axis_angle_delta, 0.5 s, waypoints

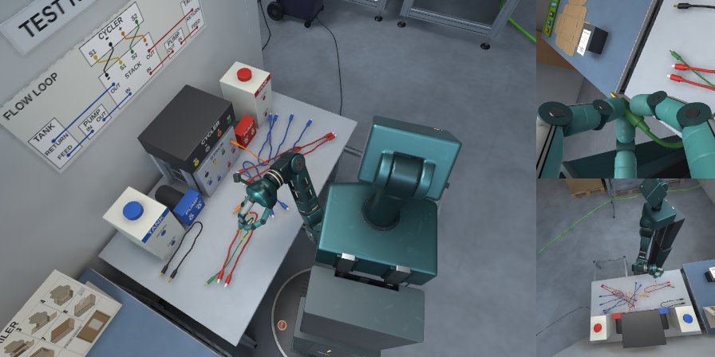R 86 328 1129, -72 38 -58, 52 -27 -81, 7, tips 0 -10 149, 12 7 151, -10 6 151. Base. Camera -247 103 2055, 47 18 -86, 25 -97 -6

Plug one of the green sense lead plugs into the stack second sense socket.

position: 5.5 -3.4 7.7; rotation: 0.44 0.62 -0.65 6.7; gripper: 0.8; thumb: 0.0 0.7 -0.4; index: -2.8 -1.0 -1.9; middle: 2.8 -1.0 -2.0
base: 0.0 0.0 0.0
